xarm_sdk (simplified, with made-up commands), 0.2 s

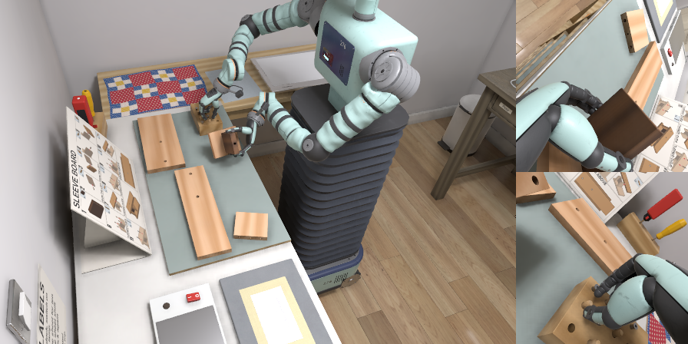R 437 -206 943, 0 0 -100, 100 -2 0, 8, tips 13 25 105, 13 53 105, 5 37 63. L 415 -5 970, 98 19 4, 7 -56 83, 64, tips 12 2 104, 17 -74 105, 3 -75 105. Base. Camera 746 980 1867, -29 -65 -70, -93 36 5
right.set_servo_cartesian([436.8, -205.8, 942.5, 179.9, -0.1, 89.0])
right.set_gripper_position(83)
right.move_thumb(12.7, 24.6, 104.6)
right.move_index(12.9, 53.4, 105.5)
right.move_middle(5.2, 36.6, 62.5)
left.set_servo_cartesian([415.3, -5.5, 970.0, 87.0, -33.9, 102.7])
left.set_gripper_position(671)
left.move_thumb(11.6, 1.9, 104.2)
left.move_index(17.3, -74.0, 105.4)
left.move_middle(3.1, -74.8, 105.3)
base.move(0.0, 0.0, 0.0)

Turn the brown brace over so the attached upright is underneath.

right.set_servo_cartesian([436.8, -205.9, 942.8, 179.9, -0.1, 89.0])
right.set_gripper_position(80)
right.move_thumb(12.8, 25.0, 104.9)
right.move_index(12.6, 54.1, 105.7)
right.move_middle(5.1, 36.6, 62.2)
left.set_servo_cartesian([415.4, -2.4, 970.1, 85.7, -42.3, 102.6])
left.set_gripper_position(517)
left.move_thumb(15.3, -37.2, 100.2)
left.move_index(17.2, -47.9, 101.6)
left.move_middle(3.9, -60.5, 102.5)
base.move(0.1, 0.0, 0.0)
